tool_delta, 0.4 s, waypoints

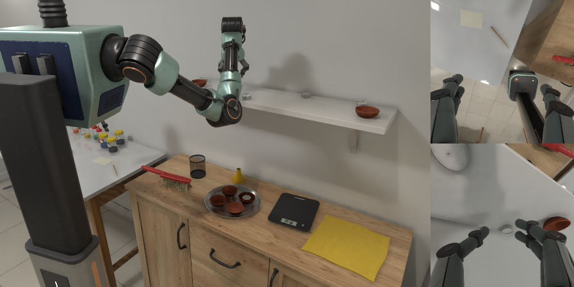R 69 297 1303, 5 83 55, -99 -1 11, 43, tips 0 -31 145, 12 30 147, -12 29 146. L -602 560 1409, 0 100 0, 94 0 -33, 126, tips 0 75 145, 12 -74 147, -12 -74 147. Base. Camera 834, -1 43 91, 100 2 0

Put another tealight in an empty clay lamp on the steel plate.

R422514585517540535501t500499500i500501500m500500500 L500499500 B500500500
